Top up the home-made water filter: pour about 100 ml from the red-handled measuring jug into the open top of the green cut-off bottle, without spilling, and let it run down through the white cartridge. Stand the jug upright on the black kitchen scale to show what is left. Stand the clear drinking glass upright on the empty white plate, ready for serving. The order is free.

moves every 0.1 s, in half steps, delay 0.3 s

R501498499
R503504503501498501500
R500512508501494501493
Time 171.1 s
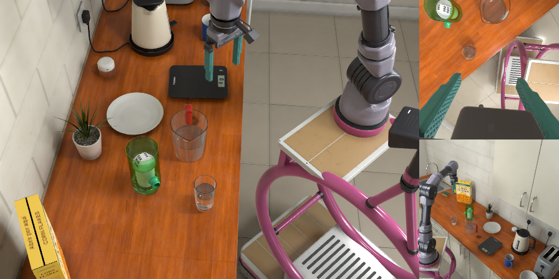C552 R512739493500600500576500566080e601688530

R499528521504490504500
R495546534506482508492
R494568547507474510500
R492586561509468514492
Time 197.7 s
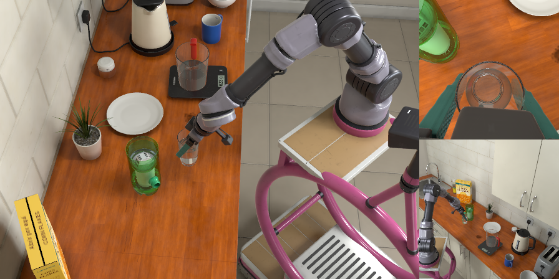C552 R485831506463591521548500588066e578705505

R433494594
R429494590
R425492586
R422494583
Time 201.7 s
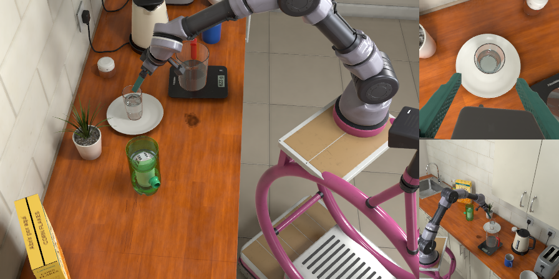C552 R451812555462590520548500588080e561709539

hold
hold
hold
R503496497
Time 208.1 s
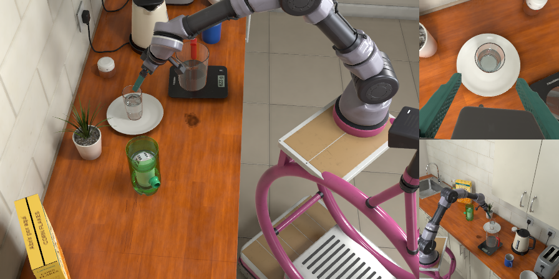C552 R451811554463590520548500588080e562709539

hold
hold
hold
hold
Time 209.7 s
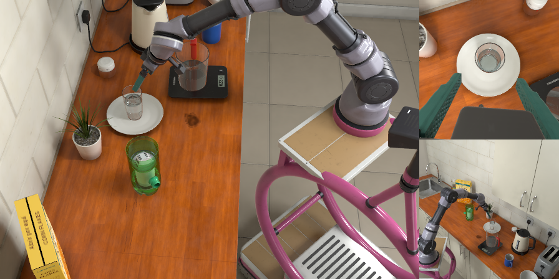C552 R451811554463590520548500588080e562709539

hold
hold
hold
hold
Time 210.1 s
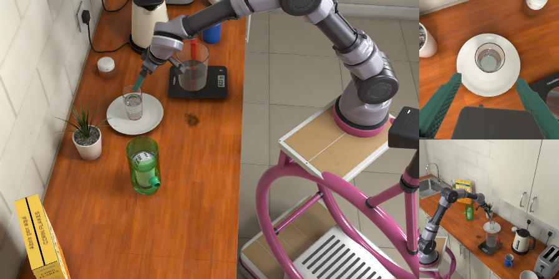C552 R451811554463590520548500588080e562709539

hold
hold
hold
hold
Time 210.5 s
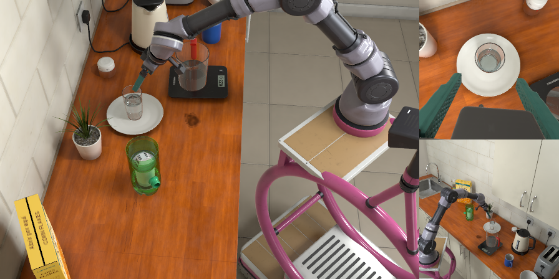C552 R451811554463590520548500588080e562709539

hold
hold
hold
hold
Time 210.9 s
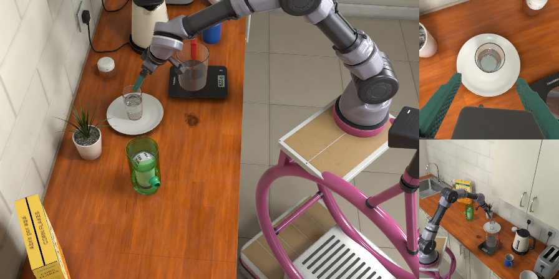C552 R451811554463590520548500588080e562709539

hold
hold
hold
hold
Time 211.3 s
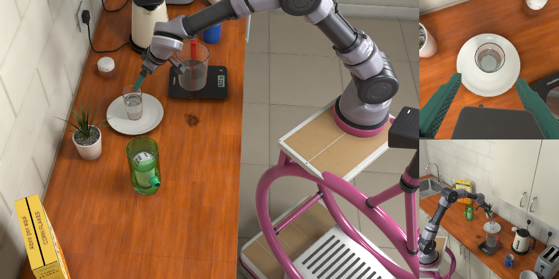C552 R451811554463590520548500588080e562709539

hold
hold
hold
hold
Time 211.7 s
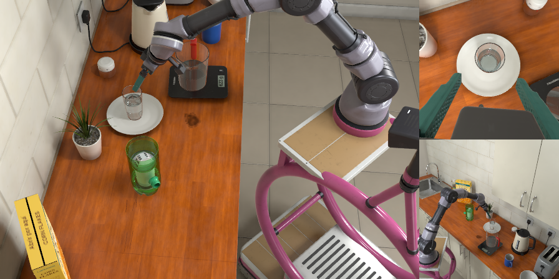C552 R451811554463590520548500588080e562709539

hold
hold
hold
hold
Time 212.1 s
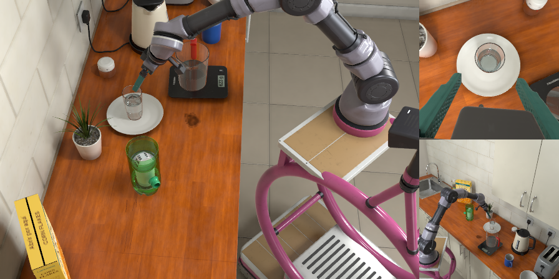C552 R451811554463590520548500588080e562709539

hold
hold
hold
hold
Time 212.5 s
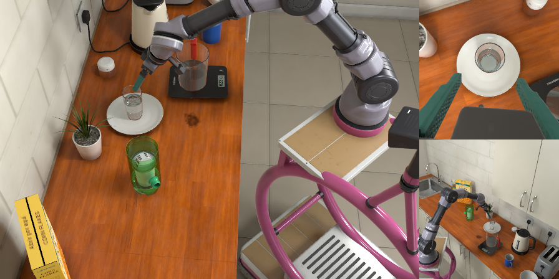C552 R451811554463590520548500588080e562709539

hold
hold
hold
hold
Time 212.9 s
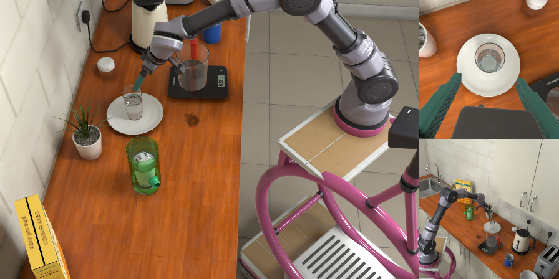C552 R451811554463590520548500588080e562709539

hold
hold
hold
hold
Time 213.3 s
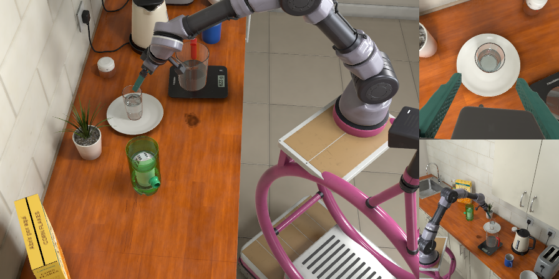C552 R451811554463590520548500588080e562709539

hold
hold
hold
hold
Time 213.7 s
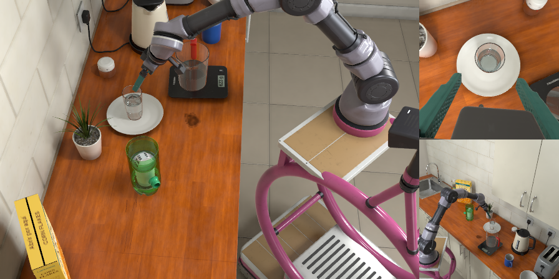C552 R451811554463590520548500588080e562709539

hold
hold
hold
hold
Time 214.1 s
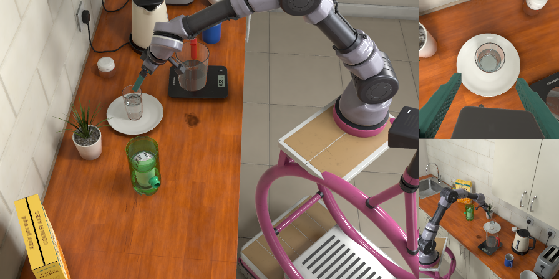C552 R451811554463591520548500588080e562709539

hold
hold
hold
hold
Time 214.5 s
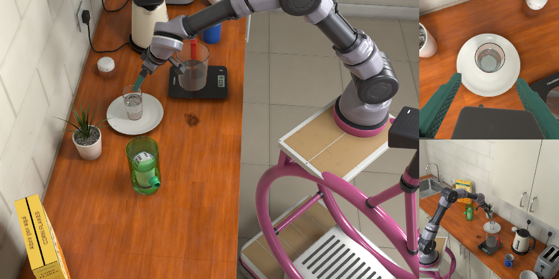C552 R451811554463590520548500588080e562709539

hold
hold
hold
hold
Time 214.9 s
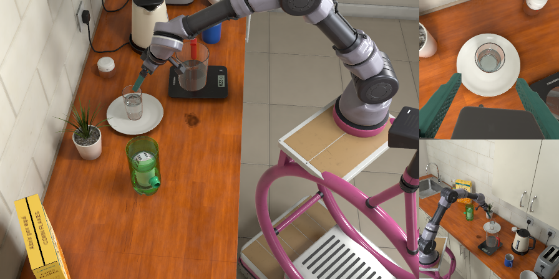C552 R451811554463590520548500588080e562709539

hold
hold
hold
hold
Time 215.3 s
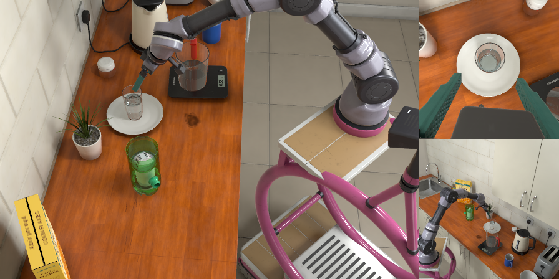C552 R451811554463590520548500588080e562709539

hold
hold
hold
hold
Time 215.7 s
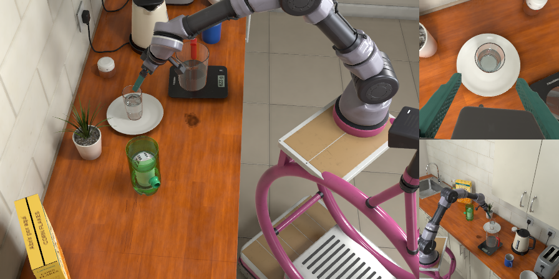C552 R451811554463590520548500588080e562709539

hold
hold
hold
hold
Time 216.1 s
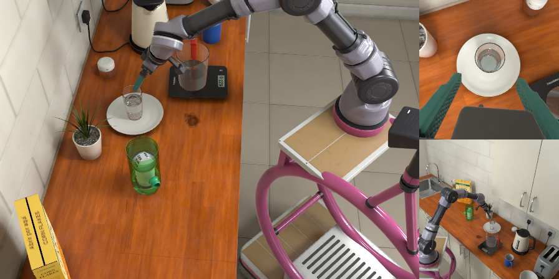C552 R451811554463590520548500588080e562709539

hold
hold
hold
hold
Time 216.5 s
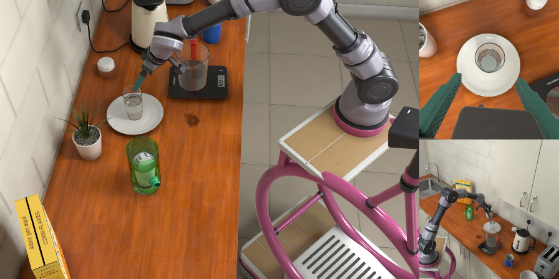C552 R451811554463590520548500588080e562709539

hold
hold
hold
hold
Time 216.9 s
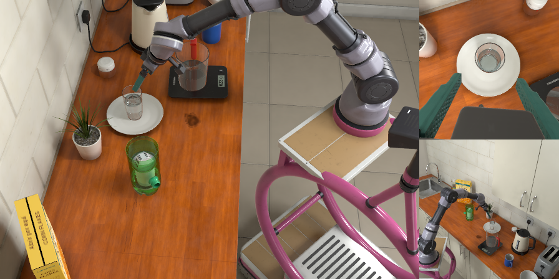C552 R451811554463591520548500588080e562709539

hold
hold
hold
hold
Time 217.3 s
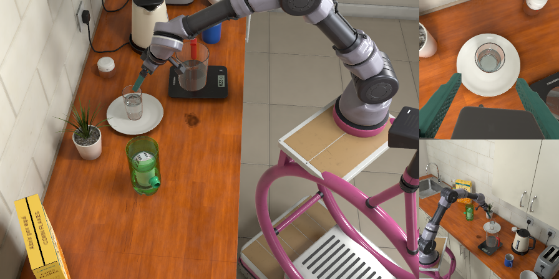C552 R451811554463590520548500588080e562709539

hold
hold
hold
hold
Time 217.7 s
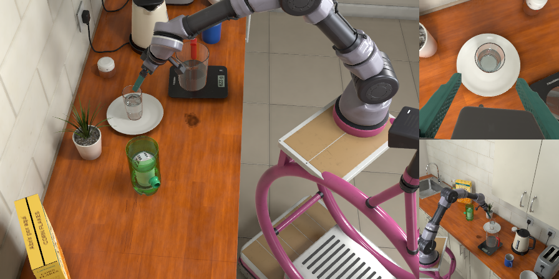C552 R451811554463590520548500588080e562709539

hold
hold
hold
hold
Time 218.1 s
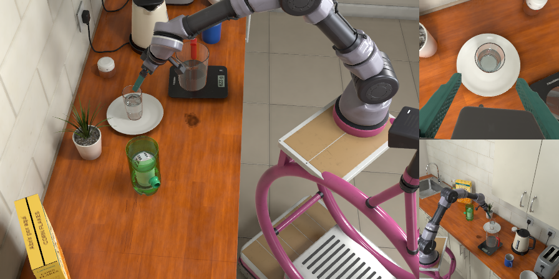C552 R451811554463590520548500588080e562709539

hold
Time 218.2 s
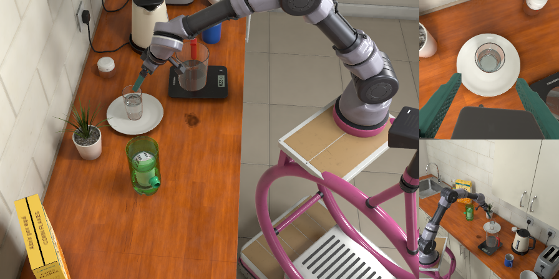C552 R451811554463590520548500588080e562709539

hold
hold
hold
hold
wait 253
done
